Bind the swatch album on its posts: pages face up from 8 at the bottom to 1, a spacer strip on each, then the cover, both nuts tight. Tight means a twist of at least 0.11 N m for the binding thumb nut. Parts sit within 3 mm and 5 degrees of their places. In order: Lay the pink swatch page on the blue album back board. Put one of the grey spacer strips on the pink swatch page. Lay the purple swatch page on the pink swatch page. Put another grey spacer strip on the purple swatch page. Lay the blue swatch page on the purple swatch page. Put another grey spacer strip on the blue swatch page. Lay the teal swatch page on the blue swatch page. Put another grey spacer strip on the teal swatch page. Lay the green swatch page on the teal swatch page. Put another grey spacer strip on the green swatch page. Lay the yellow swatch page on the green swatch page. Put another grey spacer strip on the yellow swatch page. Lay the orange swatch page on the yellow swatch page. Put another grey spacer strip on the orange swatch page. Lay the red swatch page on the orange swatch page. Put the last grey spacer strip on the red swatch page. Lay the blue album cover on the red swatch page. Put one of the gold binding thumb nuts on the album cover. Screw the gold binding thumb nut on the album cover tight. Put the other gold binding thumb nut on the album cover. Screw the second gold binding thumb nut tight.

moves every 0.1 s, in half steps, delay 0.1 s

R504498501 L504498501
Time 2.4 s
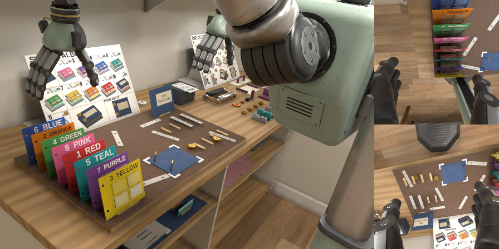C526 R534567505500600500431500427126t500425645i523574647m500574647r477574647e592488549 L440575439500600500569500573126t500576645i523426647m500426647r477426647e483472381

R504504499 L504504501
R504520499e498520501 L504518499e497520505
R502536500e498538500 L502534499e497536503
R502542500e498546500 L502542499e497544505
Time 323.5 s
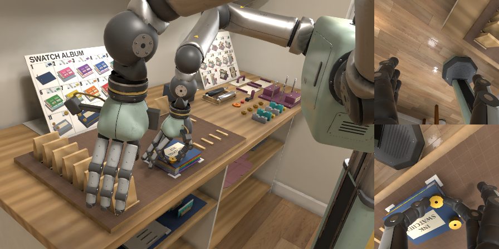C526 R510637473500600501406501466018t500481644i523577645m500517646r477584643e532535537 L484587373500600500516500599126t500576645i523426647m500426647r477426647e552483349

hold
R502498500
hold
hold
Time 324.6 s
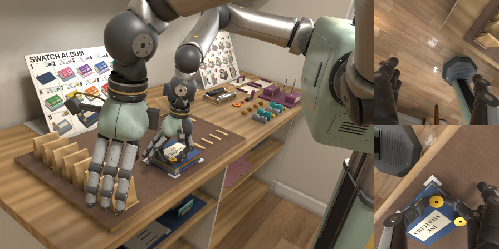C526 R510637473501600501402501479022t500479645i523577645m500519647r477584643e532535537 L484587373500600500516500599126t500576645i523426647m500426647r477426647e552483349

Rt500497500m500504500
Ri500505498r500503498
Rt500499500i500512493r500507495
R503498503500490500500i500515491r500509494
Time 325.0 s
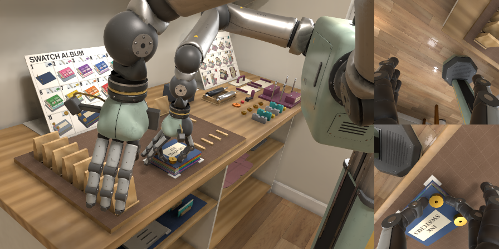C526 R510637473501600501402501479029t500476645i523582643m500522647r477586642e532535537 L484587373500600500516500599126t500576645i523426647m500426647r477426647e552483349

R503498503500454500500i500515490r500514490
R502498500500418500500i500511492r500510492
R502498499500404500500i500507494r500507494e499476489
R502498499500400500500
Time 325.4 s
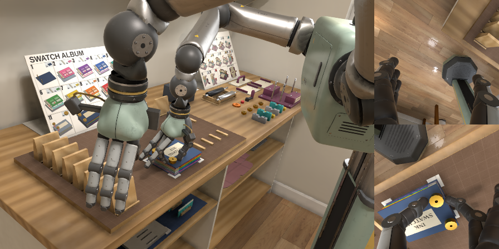C526 R510637473500600501420501440029t500476645i523599632m500523647r477597634e532534536 L484587373500600500516500599126t500576645i523426647m500426647r477426647e552483349

R502498500500400500500e499472485
R501500502500400500500r500504496
R501498502500398500500i500501499
R504498501500400498500t500501500m500498500r500504496e501472480
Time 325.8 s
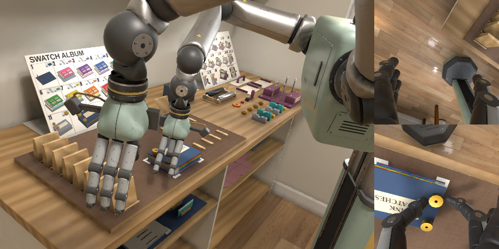C526 R510637473500600501484501401029t500476645i523602629m500523647r477598633e532527533 L484587373500600500516500599126t500576645i523426647m500426647r477426647e552483349

R502498500500398498500t500504500m500495500
R502498500500412500500
R503498503500448500500t500504500m500495500
Rt500501500m500498500
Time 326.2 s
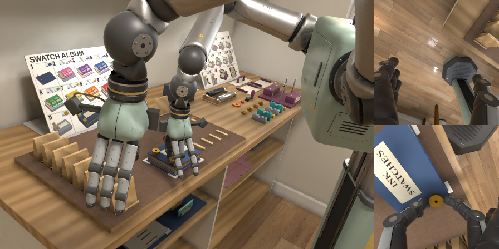C526 R510637473500600501550501414023t500478645i523602629m500519647r477598633e532522530 L484587373500600500516500599126t500576645i523426647m500426647r477426647e552483349

R503498503500498500500t500506498i500498502m500490496r500503497
Rt500511496i500495504m500482492r500499500
R501498502500506500500t500514494i500494505m500478490r500497503
R501498502500528500500i500494505r500496503
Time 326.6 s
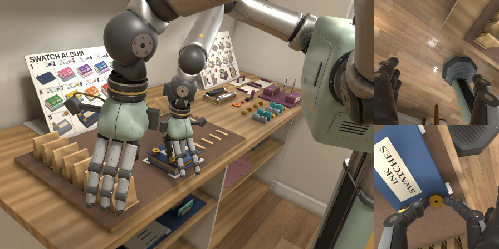C526 R510637473500600501553501415020t500479644i523600631m500517646r477595635e533521529 L484587373500600500516500599126t500576645i523426647m500426647r477426647e552483349

R501498502500548502500t500514495i500494505m500479491r500496503e499510506
R502498500500556502500i500493505
R504498501500558500500i500493504r500496503
R504498501498558500500i500493504
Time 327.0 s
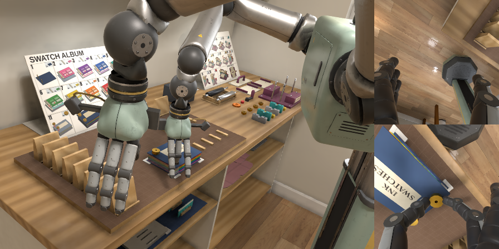C526 R510637473500600501519501402019t500480644i523592637m500517646r477591639e532523531 L484587373500600500516500599126t500576645i523426647m500426647r477426647e552483349

R502496500500556502500i500493504
R502498500500556502500i500493504e499512504
R502498500500556500500
R502498500500558500500i500494503
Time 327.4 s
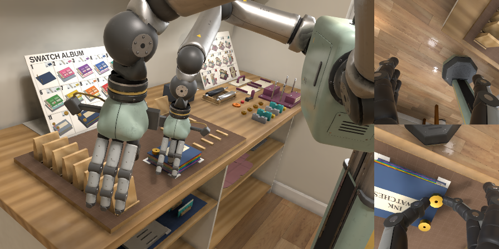C526 R510637473500600501477501403019t500480644i523584642m500517646r477589640e532527533 L484587373500600500516500599126t500576645i523426647m500426647r477426647e552483349

R502498500500558500500i500495503
R502498500500556502500t500511496i500495502m500483493
R504498501500558502500t500510497m500485495e500510502
R504498501500558500500t500509498m500487496
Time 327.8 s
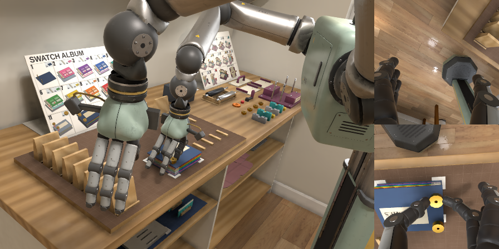C526 R510637473500600501437501422019t500480644i523578645m500517646r477589640e532531535 L484587373500600500516500599126t500576645i523426647m500426647r477426647e552483349

R502498500500558500500t500506498m500491497
R501498502500558500500m500490497
R503498503500558502500
R504498501500558502500t500508497i500501500m500488496
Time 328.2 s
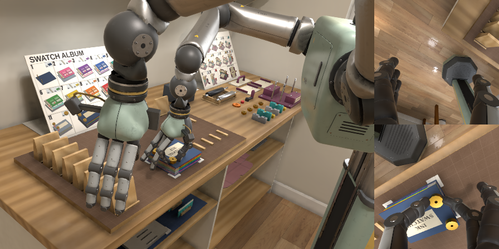C526 R510637473500600501410501456020t500480644i523577645m500517646r477589640e532534536 L484587373500600500516500599126t500576645i523426647m500426647r477426647e552483349

R502498500500552500500t500509497m500485494
R502498500500530500500t500511496m500483493e499502496
Rt500512496m500481492
Rt500514495m500479491
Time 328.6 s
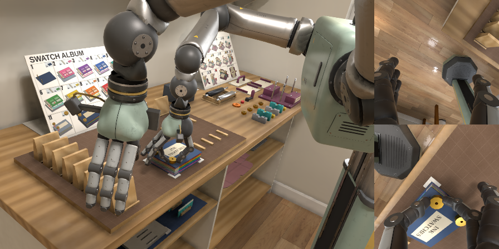C526 R510637473500600501401500485019t500480644i523578645m500517646r477589640e532536536 L484587373500600500516500599126t500576645i523426647m500426647r477426647e552483349

Rt500513495
Rt500509497m500485494
Rt500502499m500496498
Rt500499500m500501500
Rt500499500
Rt500499500
Rt500499500m500500499
Rt500497500m500502500
Rt500497500
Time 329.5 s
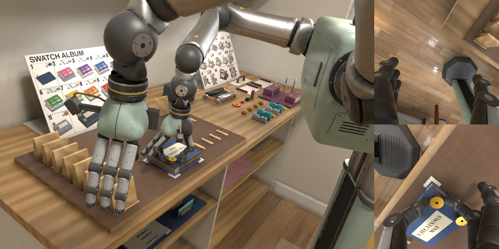C526 R510637473500600501401500485023t500478644i523578645m500520646r477589640e532536537 L484587373500600500516500599126t500576645i523426647m500426647r477426647e552483349

Rm500502500
Rt500500499m500501500
R502500500500490500500t500501500i500503499r500502499
R502500500500450500500t500500501i500513493m500501500r500507495
R503498503500412500500i500517491r500505496
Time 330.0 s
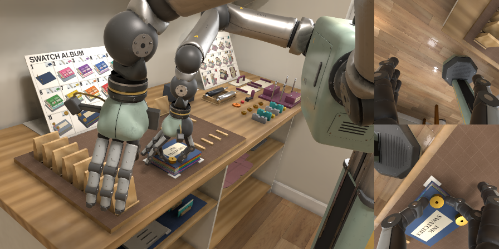C526 R510637473500600501402500482027t500477644i523579645m500521646r477589640e532536536 L484587373500600500516500599126t500576645i523426647m500426647r477426647e552483349

R503498503500396500500i500516490m500501500r500510492e500474492
R502498500500394500500t500499500i500513491r500509493
R502498500500394498500i500508493r500508493e499470485
R502498500500392498500
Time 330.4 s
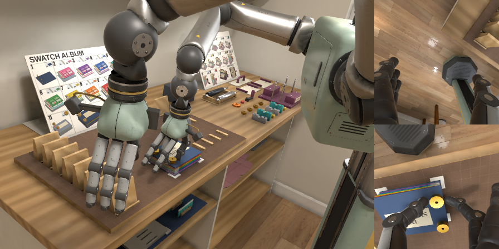C526 R510637473500600501439501421028t500476645i523597634m500522646r477598633e532531535 L484586373500600500516500599126t500576645i523426647m500426647r477426647e552483349

R501498502500392500500i500503497
R501498502500394500500r500502499e502472484
R501498502500394498500
R504498501500392498500
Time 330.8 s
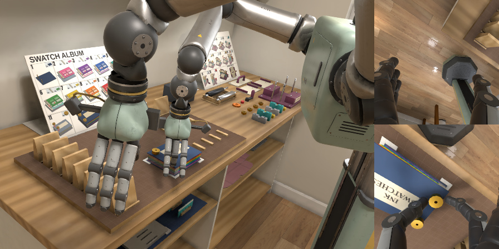C526 R510637473499600501515501401029t500475645i523602630m500522646r477602629e532524531 L484587373500600500516500599126t500576645i523426647m500426647r477426647e552483349

R504498501500394500500e503470480
R501498502500394500500
R501498502500392500500
R503500503500394498500
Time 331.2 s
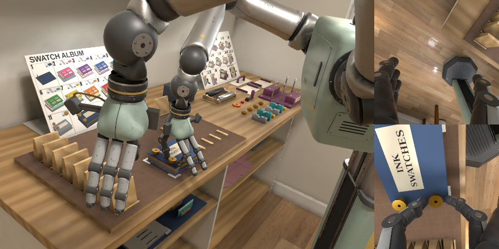C526 R510637473499600501583501444029t500475645i523602629m500522646r477603629e533518527 L484586373500600500516500599126t500576645i523426647m500426647r477426647e552483349

R502498500499392498500e502490492
R502498500498394500500e500504502
R501498502500396500500
R501500502500392500500e499502498
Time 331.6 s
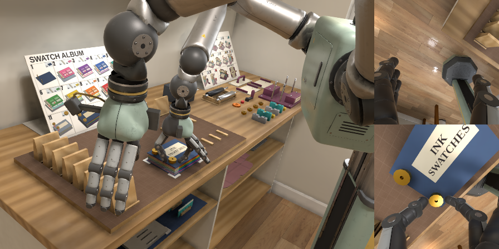C526 R510637473500600500598500521029t500475645i523602629m500522646r477603629e533515525 L484587373500600500516500599126t500576645i523426647m500426647r477426647e552483349

R502498500500394500500e499504504
R503500503500394500500e499508506
R501498502500394500500
R502498500500394500500t500502500m500499500e499502498
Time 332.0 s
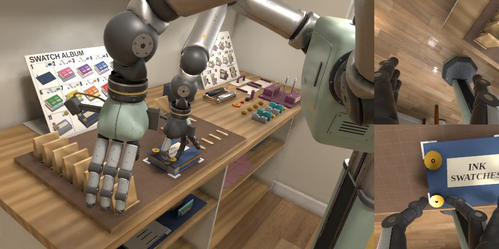C526 R510637474500600501551500586029t500475645i523602629m500522646r477603629e534515525 L484587373500600500516500599126t500576645i523426647m500426647r477426647e552483349

R502498500500394500500t500505500m500496500e498508501
R503500503500406498500e499508506
R502498500500444500500t500505500m500496500
R502498500t500503499m500496499
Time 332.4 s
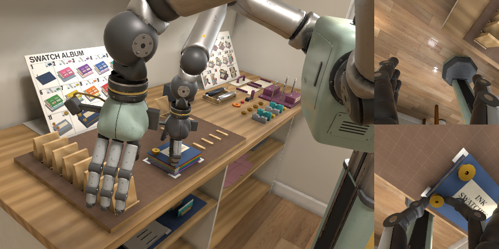C526 R510637474500600501476499597024t500478645i523602629m500520646r477603629e533515525 L484587373500600500516500599126t500576645i523426647m500426647r477426647e552483349

Rt500507497i500497503m500488495r500496503
Rt500512495i500494505m500480492r500494505
R504498501500506500500t500513495i500494505m500479491r500494505
R502498500500526500500t500514495i500494505m500479492r500494505
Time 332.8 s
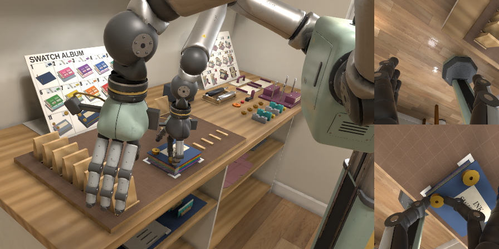C526 R510637474500600501468499595020t500481644i523600631m500518646r477599632e534515525 L484587373500600500516500599126t500576645i523426647m500426647r477426647e552483349

R502498500500548500500i500494505r500494505
R504498501498556500500i500493505r500493505
R504498501500554502500t500513495i500493504m500478491r500493504
R502498500500542502500i500493504r500495504
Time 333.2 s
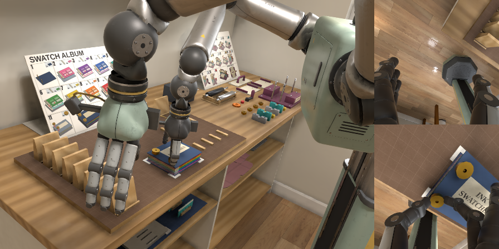C526 R510637474500600500497500600020t500481644i523593637m500519646r477593637e533518527 L484587373500600500516500599126t500576645i523426647m500426647r477426647e552483349

R500498502500526500500i500493504r500494504
R500498502500520500500i500493504r500493504
R498498501500520502500i500493504r500497502
R498498501500520502500
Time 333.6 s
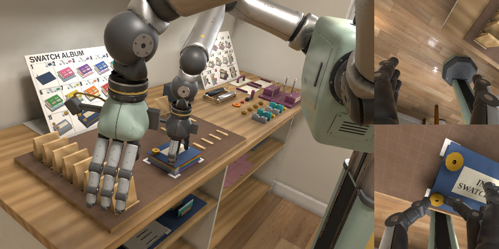C526 R511637473500600500521500598019t500481644i523584642m500518646r477585642e533520529 L484587373500600500516500599126t500576645i523426647m500426647r477426647e552483349

R500498502500524500500i500496502r500499500
R501498502500536500500r500501499
R501498502500550502500
R501498502500556502500r500498501
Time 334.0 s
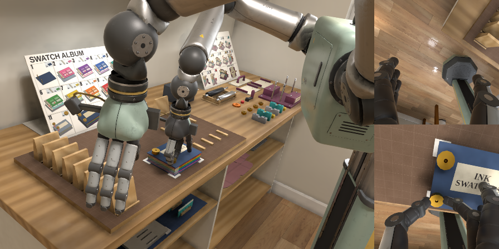C526 R510637474500600501541500591018t500481644i523579645m500517646r477583643e533522530 L484587373500600500516500599126t500576645i523426647m500426647r477426647e552483349

R502498500500554500500
R502498500500540500500
R502498500500492500500
hold
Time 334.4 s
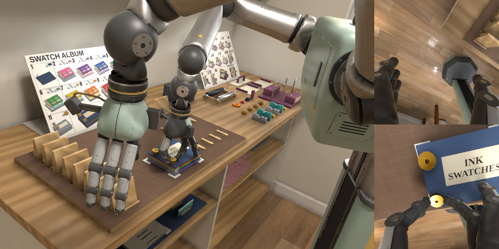C526 R510637473500600501571500570019t500481644i523578645m500518646r477582644e532525532 L484587373500600500516500599126t500576645i523426647m500426647r477426647e552483349

hold
R501498502
hold
Rt500510496m500484494r500499500
Rt500503499m500494498
Rt500499500m500501500r500501500
Rr500501500
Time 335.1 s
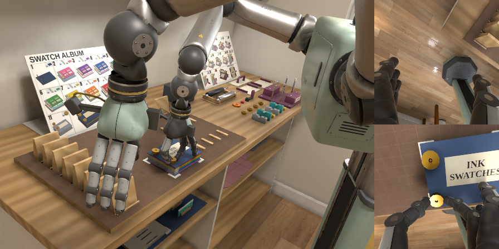C526 R510637473500600501564500577021t500480645i523578645m500519646r477581644e532524531 L484587373500600500516500599126t500576645i523426647m500426647r477426647e552483349

Rt500499500
Rm500501500
Rt500497500m500502500
Rt500494500i500508496m500505500r500507496
Rt500494500i500514492m500504500r500511493
Rt500496500i500517489r500512493
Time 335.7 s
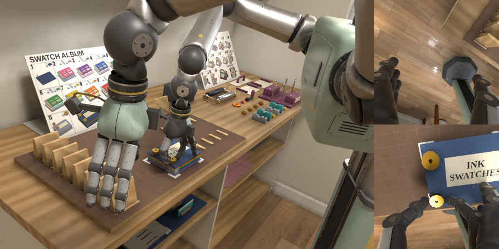C526 R510637474500600501564500577029t500476645i523582643m500523646r477585642e532524531 L484587373500600500516500599126t500576645i523426647m500426647r477426647e552483349

Ri500515489r500511492
R501492502i500511491r500510492
R501484502i500507494r500508493
R503474503500508502500i500504497r500506495
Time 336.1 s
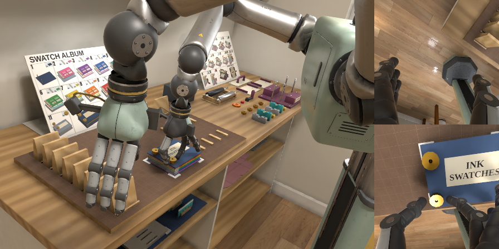C526 R510636474500600501564500577034t500473645i523599632m500525646r477598633e532524532 L484587373500600500516500599126t500576645i523426647m500426647r477426647e552483349

R503466503500518502500t500498500m500502500
R503466505500534500500t500495500i500501499m500506500
R503468505500548500500t500491500m500509500
R505474505500554500500t500489500m500511500
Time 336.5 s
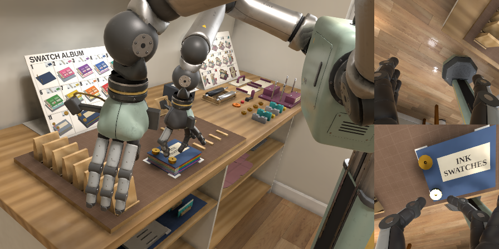C526 R510630474499600501578500563039t500471645i523602629m500528647r477603629e534521534 L484587373500600500516500599126t500576645i523426647m500426647r477426647e552483349

R505476505500558500500t500488500m500512500
R505476505498560500500t500488500m500512500e504496509
R505476505498558500500t500487500m500512500
R504474507500560500500
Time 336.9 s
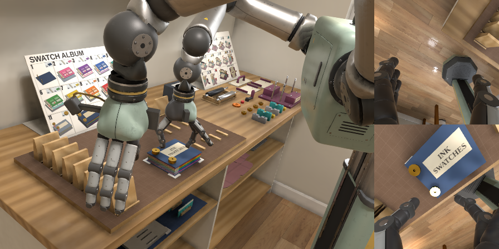C526 R511624475499600500597501524066t500458645i523602629m500541647r477602629e535520537 L484587373500600500516500599126t500576645i523426647m500426647r477426647e552483349

R504474507500560500500t500494500
R503474505500560500500e506478499
R501476504500558500500e507472496
R501474504500560500500e505486503
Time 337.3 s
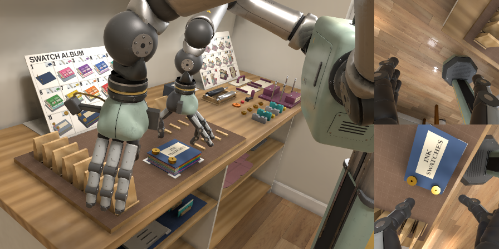C526 R511619476499600501598501478079t500451645i523602629m500548647r477602629e536518539 L484587373500600500516500599126t500576645i523426647m500426647r477426647e552483349

R503474505500560500500e504494507
R504474507500558500500e508478502
R504476507500558500500e508476500
R505476505500560500500e507484504
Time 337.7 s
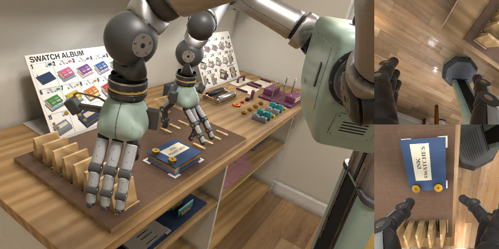C526 R511613477500600501578501437079t500451645i523602629m500548647r477602629e538514539 L484586373500600500516500599126t500576645i523426647m500426647r477426647e552483349

R505476503500558500500e508478500
R505476505500556500500e508478500
R505478505500552502500e507488506
R503484505500540500500
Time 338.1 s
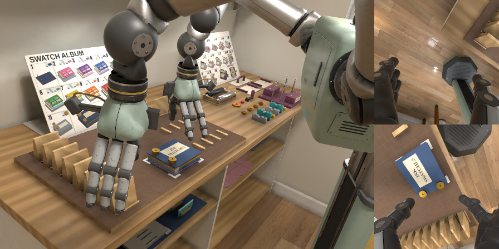C526 R512609478500600501544501410079t500451645i523602629m500548647r477602629e540509540 L484587373500600500516500599126t500576645i523426647m500426647r477426647e552483349

R503488503500524500500
R504494501500512500500
hold
hold
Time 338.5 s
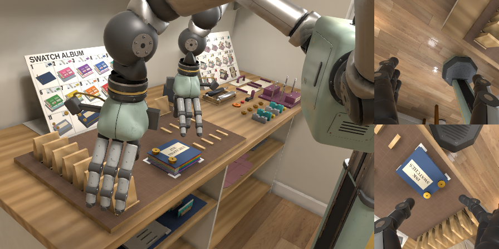C526 R512607478500600501528501404079t500451645i523602629m500548647r477602629e540509541 L484587373500600500516500599126t500576645i523426647m500426647r477426647e552483349

R500514500500480500500t500502500m500498500
R499532496500458500500t500506500m500495500
R498552491498438500500t500509500m500491500
R496566491498424500500t500511500m500489500
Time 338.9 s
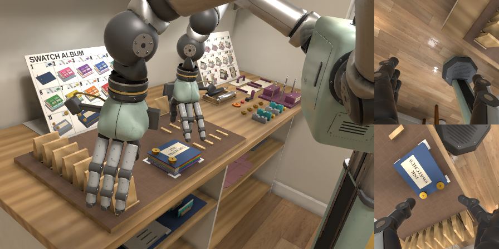C526 R511612477500600501549501413074t500453645i523602629m500545647r477602629e539510540 L484586373500600500516500599126t500576645i523426647m500426647r477426647e552483349

R499570489500416502500m500488500e482524471
R501568488500416502500t500508500m500488500e483520467
R500566492500430502500t500509500m500488500e484526471
R499560496500452500500t500511500m500495500e486530482
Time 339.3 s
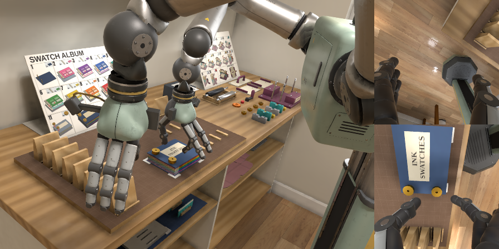C526 R511627474500600501590500457050t500463645i523602629m500531647r477602629e535516534 L484587373500600500516500599126t500576645i523426647m500426647r477426647e552483349

R499546498500476500500t500505500m500495500e489528487
R501532502500492502500t500505500e492522490
R502518500t500502499m500496499
R504506501t500507498i500499502m500490497r500496503
